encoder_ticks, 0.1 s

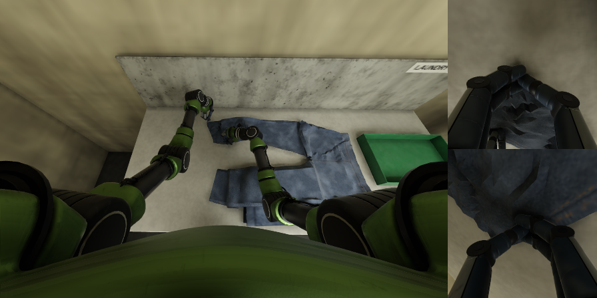R joints -10 7 85 59 -59 108, 570 -8 15, 19 38 -91, -39 -82 -42, 0, tips 0 0 142, 12 0 145, -12 1 144. L joints -7 34 58 23 -59 143, 720 101 48, 0 0 -100, 78 -62 0, 0, tips 0 3 144, 12 -4 146, -12 -5 146. Torso joints 660. Base. Head 0 63. Camera 97 0 826, 45 0 -89, 0 -100 0
1939,2122,3020,2722,1377,3281,0,0,0,142,12,0,145,-12,1,144,1965,2439,2711,2310,1379,3672,0,0,3,144,12,-4,146,-12,-5,146,660,0,0,2048,2049,2765

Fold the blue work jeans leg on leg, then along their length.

1939,2123,3014,2723,1378,3277,0,0,17,131,12,-15,136,-12,-13,137,1992,2402,2807,2366,1309,3613,79,0,49,147,12,-52,147,-12,-47,148,660,0,0,2048,2049,2765
